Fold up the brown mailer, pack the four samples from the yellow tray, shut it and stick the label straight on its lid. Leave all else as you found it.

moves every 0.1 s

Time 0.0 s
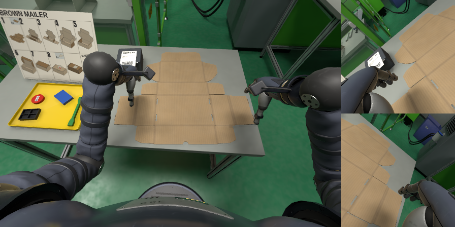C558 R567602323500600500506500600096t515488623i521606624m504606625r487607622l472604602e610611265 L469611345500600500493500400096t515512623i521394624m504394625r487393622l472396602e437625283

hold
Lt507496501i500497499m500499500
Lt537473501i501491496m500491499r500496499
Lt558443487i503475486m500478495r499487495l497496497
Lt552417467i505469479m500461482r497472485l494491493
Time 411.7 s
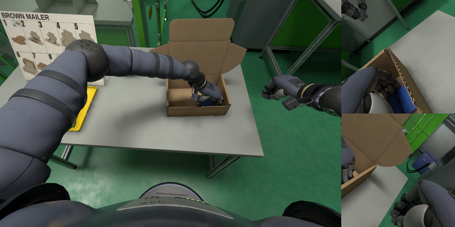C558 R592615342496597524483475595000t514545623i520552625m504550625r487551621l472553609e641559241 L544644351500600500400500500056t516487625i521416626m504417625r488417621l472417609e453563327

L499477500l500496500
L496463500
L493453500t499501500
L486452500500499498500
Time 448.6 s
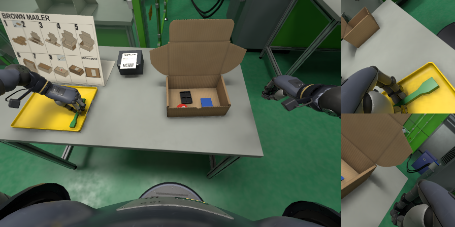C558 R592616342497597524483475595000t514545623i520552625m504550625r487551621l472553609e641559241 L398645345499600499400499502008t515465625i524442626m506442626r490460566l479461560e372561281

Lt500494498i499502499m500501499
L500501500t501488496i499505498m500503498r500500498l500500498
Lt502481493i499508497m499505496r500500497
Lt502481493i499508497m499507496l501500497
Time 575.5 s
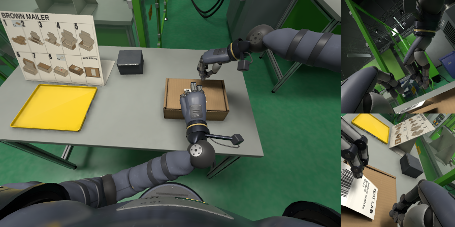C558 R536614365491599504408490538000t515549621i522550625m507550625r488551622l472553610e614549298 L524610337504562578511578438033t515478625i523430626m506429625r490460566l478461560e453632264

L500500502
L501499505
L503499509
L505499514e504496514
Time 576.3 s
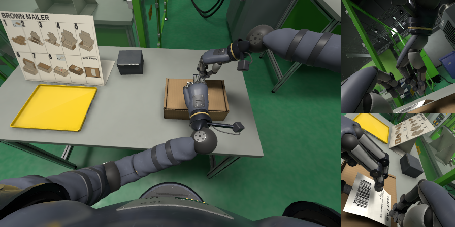C558 R536614365491599504408490538000t515549621i522550625m507550625r488551622l472553610e614549298 L527611347504562578511578438034t515479624i523430626m506429625r490460566l478461560e455629273

L501505505499500500500
L500505501498500500500
R500500500 L500505500496500500500e500500502
L500506499494500500500t499500500
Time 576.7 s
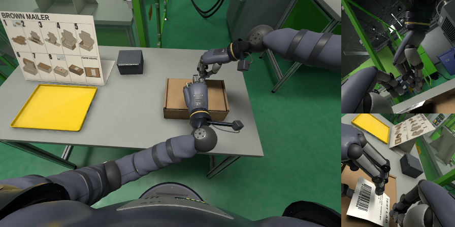C558 R536614365491599504408490538000t515549621i522550625m507550625r488551622l472553610e614549298 L528613348504566575511575434033t515478625i523430626m506429625r490460566l478461560e455629274

L500507498493500501500e500498505
L500507499491500501500e500497508
L499508500491500500500e501497508
L499509501491500500500e501497507
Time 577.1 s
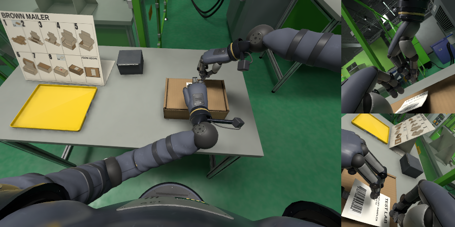C558 R536614365491599504408490538000t515549621i522550625m507550625r488551622l472553610e614549298 L527617347503575566510566425033t514478625i523430626m506429625r490460566l478461560e455628277

L499508501491500500500e501496508
L500506501491500500500t500501499
L501504501493500501500e502497507
hold
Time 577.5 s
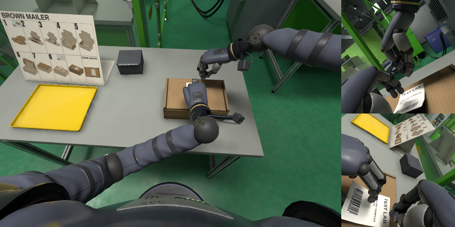C558 R536614365491599504408490538000t515549621i522550625m507550625r488551622l472553610e614549298 L528619347503582558510557419034t514478624i523430626m506429625r490460566l478461560e456627280

Lt501500500
L499500500
hold
hold
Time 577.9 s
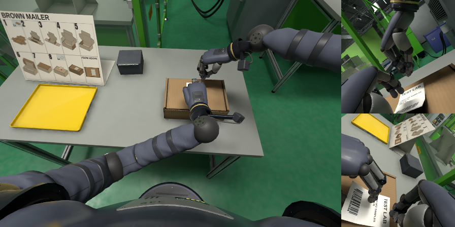C558 R536614365491599504408490538000t515549621i522550625m507550625r488551622l472553610e614549298 L527620347503582558510557418034t515478624i523430626m506429625r490460566l478461560e456626280

hold
R497502500499498501500
R493504499498495501500
R490509498497493501500
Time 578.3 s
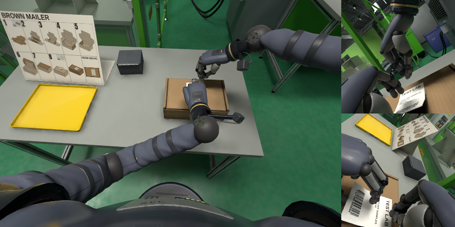C558 R534615365489599502407489534000t515549621i522550625m507550625r488551622l472553610e613551300 L527620347502582558510557418034t515478624i523430626m506429625r490460566l478461560e456626280

R488511497497492501500 Lt500500501
R489514495496493501500
R491514494497493501500
R494512494498495501500
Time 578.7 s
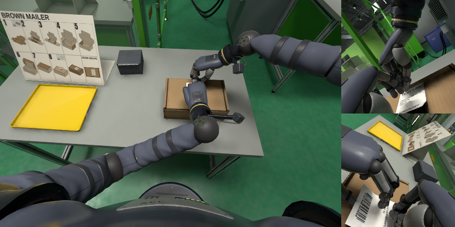C558 R530621362488599496404489524000t515549621i522550625m507550625r488551622l472553610e609557303 L527620347503582558510557418034t515478625i523430626m506429625r490460566l478461560e456626280

R496508495499497501500
R497505497499498500500e498500501 Lt499499500
hold
Lt499500499
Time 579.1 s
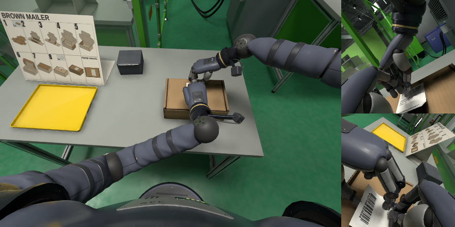C558 R529623361488599494403489522000t515549621i522550625m507550625r488551622l472553610e608558304 L527620347503582558510557418033t515478625i523430626m506429625r490460566l478461560e456626280

hold
hold
hold
hold
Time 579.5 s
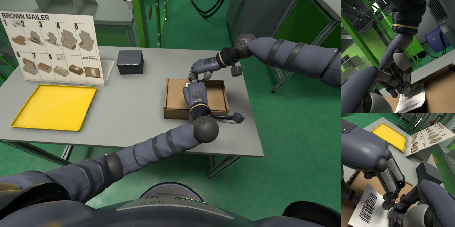C558 R529623361488599494403489522000t515549621i522550625m507550625r488551622l472553610e608558303 L527620347503582558510557418034t515478624i523430626m506429625r490460566l478461560e456626280

R500501500
R500502500
R500503500
R500503500
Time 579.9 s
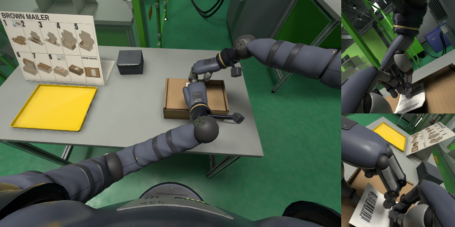C558 R529624361488599494403489522000t515549621i522550625m507550625r488551622l472553610e608558304 L527620347502582558510557418034t515478624i523430626m506429625r490460566l478461560e456626280

R499503500
R499503500
R499503500
R500503500 Lt500500501
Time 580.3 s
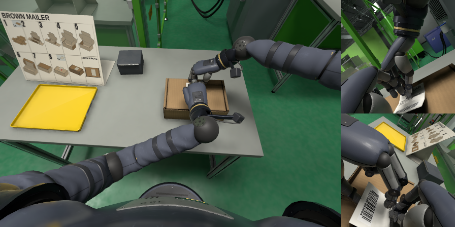C558 R529625362488599494403489522000t515549621i522550625m507550624r488551622l472553610e608559304 L527620348503582558510557419034t515478624i523430626m506429625r490460566l478461560e456626280

hold
R500503500
hold
hold
R500504500
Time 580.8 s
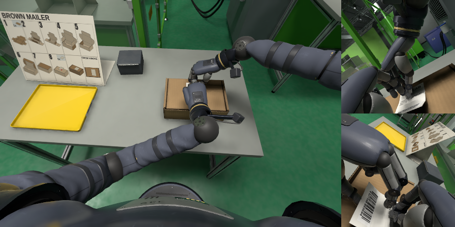C558 R529625362488599495403489522000t515549621i522550625m507550624r488551622l472553610e608559304 L527620348503582558510557419034t515478625i523430626m506429625r490460566l478461560e456626280

R500506500 Lt501500499
R500508500
R501510500
R501512500 Lt500499500
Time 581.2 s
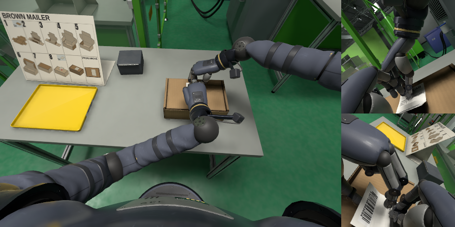C558 R529625362487599495403489522000t515549621i522550625m507549624r488551622l472553610e608560304 L527620348503582558510557419034t515478624i523430626m506429625r490460566l478461560e456626281

R501513500
R501514500
R501515500
hold
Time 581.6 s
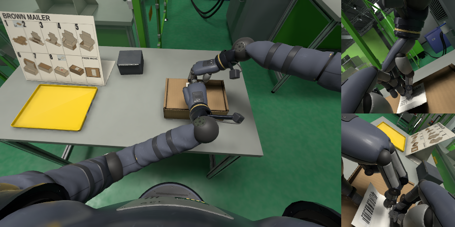C558 R529625362487599496403488522000t515549621i522550625m507549623r488551622l472553610e608560305 L527620348503582558510557419033t515477624i523430626m506429625r490460566l478461560e456627281

R501516500
hold
hold
hold
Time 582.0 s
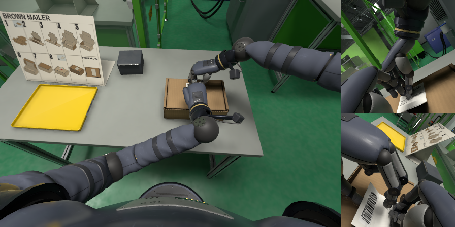C558 R529625363487599496403488522000t515549621i522550625m507549623r488551622l472553610e608560305 L527620348503582558510557419033t515477624i523430626m506429625r490460566l478461560e456627281

L500501501e498499504
L500502499e496498507
L500502498e496497507
L500502498
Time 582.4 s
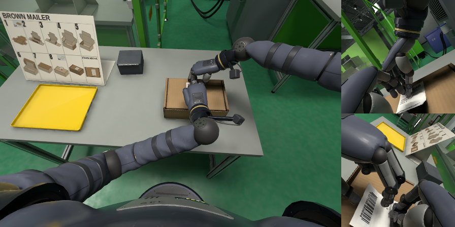C558 R529625363487599496403488522000t515549621i522550625m507549623r488551622l472553610e608560305 L527620347503581558510558419033t515477624i523430626m506429625r490460566l478461560e455626283

L500502498
L500502497
L500501497
L500501497e499500501
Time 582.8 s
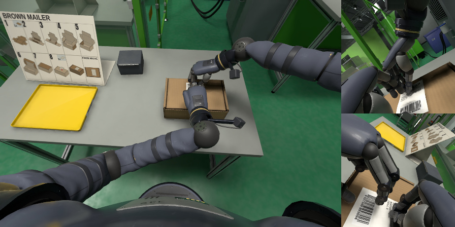C558 R529625363487599496403488522000t515549621i522550625m507549623r488551622l472553610e608560305 L527620344503582558510557419033t515477624i523430626m506429625r490460566l478461560e455626283

L500501497
L499500497
L500500497
L500500498
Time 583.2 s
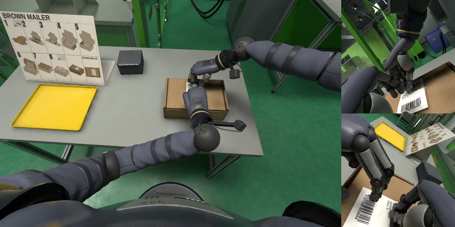C558 R529625363487599496403488522000t515549621i522550625m507549623r488551622l472553610e608560305 L527619342503582558510557419033t515477624i523430626m506429625r490460566l478461560e454626282

L500500498
L500500499
hold
hold
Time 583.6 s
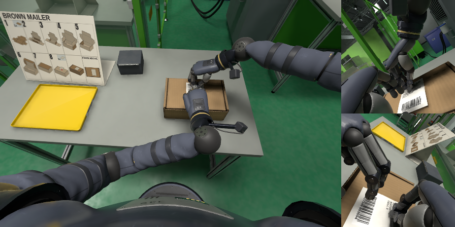C558 R529625363487599496403488522000t515549621i522550625m507549623r488551622l472553610e608560305 L527619340503582558510557419033t515477624i523430626m506429625r490460566l478461560e455626282

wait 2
L500501504
L500502505
L500502505
L500502504
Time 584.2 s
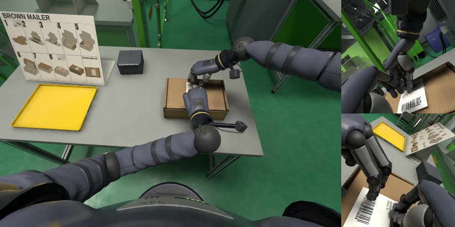C558 R529625363487599496403488522000t515549621i522550625m507549623r488551622l472553610e608560305 L527619341503582558510557419033t515477624i523430626m506429625r490460566l478461560e455626282

hold
hold
R502509499 L497493500t500501500i500498500m500499500
R502503499 L492484498500501500500t500504500i500496500m500496500
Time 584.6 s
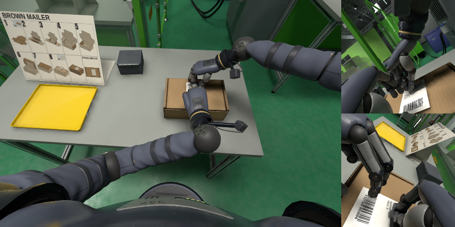C558 R529625362488599496403489522000t515549621i522550625m507549624r488551622l472553610e608560304 L526617340503582558510557419034t515477624i523429626m506429625r490460566l478461560e455626281

R501499499 L484480498502504500500t500508500i500492500m500492500
R501495498 L476483500504507501500t500503500i500497500m500497500e468498507
R500493497500500500500 L469488504506511501500t500508500i500492500m500492500
R499494497 L465494509507513501500t500503500i500497500m500498500
